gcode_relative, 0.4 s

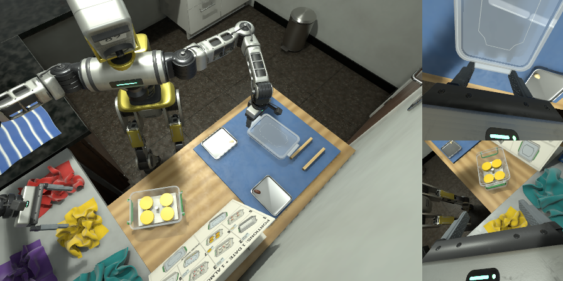R 510 -226 199, -1 71 -71, 100 1 0, 110. L 197 505 65, -1 0 -100, 60 -80 0, 75. Base. Camera 725 230 960, -45 6 -89, 15 99 -1

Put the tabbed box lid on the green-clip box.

T2 G91 G1 X5.2 Y-7.1 Z19.5 A-0.2 B-0.3 C1.2 S64.7
